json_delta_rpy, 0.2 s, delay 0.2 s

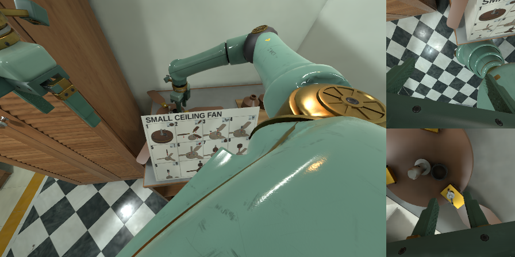R 488 -361 905, 0 0 -100, 30 -95 0, 40. L 405 -4 1208, 0 0 -100, -89 -46 0, 110. Base. Head -46 54. Camera 106 -53 1397, 40 -42 -81, -72 -70 0

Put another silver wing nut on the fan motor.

{"right": {"position": {"x": -0.9, "y": 0.0, "z": 8.1}, "grip": 0.22}}
